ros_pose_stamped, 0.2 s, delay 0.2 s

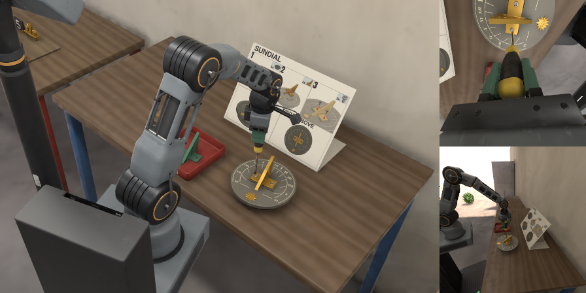R 472 -134 1062, 0 0 -100, -98 -19 0, 29. Base. Camera -570 -413 1982, 69 27 -67, 39 -92 3
pose: {position: {x: 0.4716, y: -0.1338, z: 1.0619}, orientation: {x: -0.770, y: 0.638, z: 0.001, w: 0.002}}
gripper: {position: 0.0290}
base: {forward: 0.0000, left: 0.0000, turn_left: 0.000}

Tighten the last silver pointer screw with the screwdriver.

pose: {position: {x: 0.4699, y: -0.1356, z: 1.0627}, orientation: {x: -0.979, y: 0.205, z: 0.002, w: 0.002}}
gripper: {position: 0.0000}
